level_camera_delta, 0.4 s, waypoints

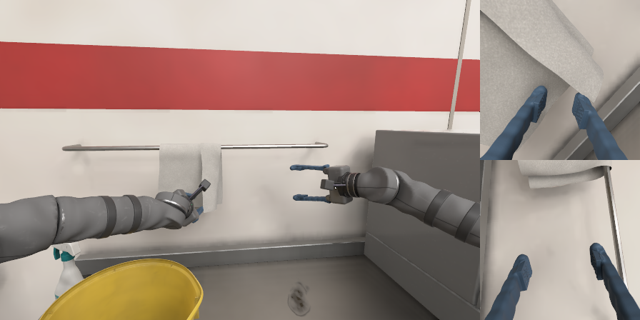R 185 187 695, -62 17 77, -11 -99 13, 80. L -157 278 746, 5 29 96, 56 78 -27, 36. Head -7 9. Camera 605, 0 16 99, 100 0 0

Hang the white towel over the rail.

R500500500 L498492474498500499534 E500501
